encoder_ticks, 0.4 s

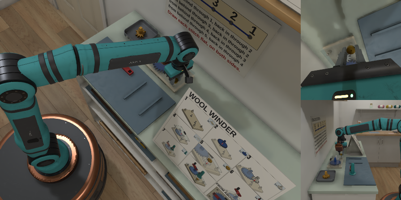R joints -4 6 98 0 76 -103, 708 50 67, 0 0 -100, -96 -30 0, 25. Base. Camera 410 -445 1001, 16 41 -90, 96 -28 4
1997,2111,3162,2047,2918,879,25,0,0,2048

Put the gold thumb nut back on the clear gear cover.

1995,2112,3166,2047,2912,881,17,0,0,2048
